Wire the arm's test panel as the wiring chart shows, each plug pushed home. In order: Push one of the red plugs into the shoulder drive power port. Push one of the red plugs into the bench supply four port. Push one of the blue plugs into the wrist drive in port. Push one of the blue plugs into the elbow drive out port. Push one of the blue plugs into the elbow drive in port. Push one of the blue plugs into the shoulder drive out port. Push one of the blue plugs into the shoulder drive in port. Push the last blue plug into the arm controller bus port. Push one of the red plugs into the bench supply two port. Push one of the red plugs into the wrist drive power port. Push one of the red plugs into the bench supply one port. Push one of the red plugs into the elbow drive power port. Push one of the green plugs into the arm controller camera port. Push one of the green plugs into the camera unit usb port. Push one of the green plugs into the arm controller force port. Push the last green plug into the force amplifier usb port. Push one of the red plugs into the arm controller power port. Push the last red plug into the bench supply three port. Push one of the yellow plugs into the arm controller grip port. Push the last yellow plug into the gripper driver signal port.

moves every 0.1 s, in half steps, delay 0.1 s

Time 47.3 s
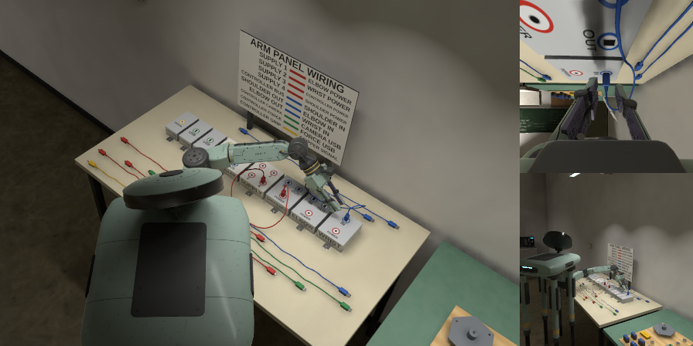C548 R590864554562563453561500579028e465848578

R475436521524514489500e488466499
R481432519541524480500e490464496
R485436519549530478500
R491442518551532478500
R503448520551534480500
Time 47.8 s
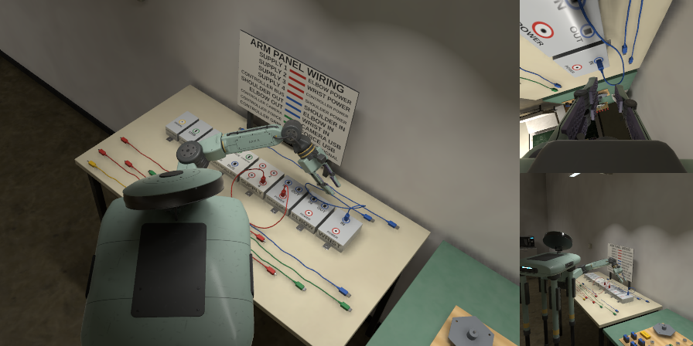C548 R585847560563568462573463557028e463839577

R511456522551534482500
R521468523551534484500e528474495
R531478523551536484500e534476494
R539492522551538486500
R539506520551538488500
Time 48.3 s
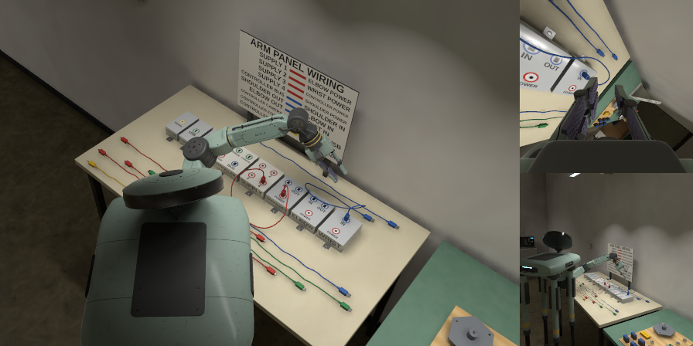C548 R592839566564573475576435506028e471833575

R539514518551538488500
R539518516550538490500
R537522514550540490500e530500495
R535524514548542492500e528504495
R533526513548542492500e528510497
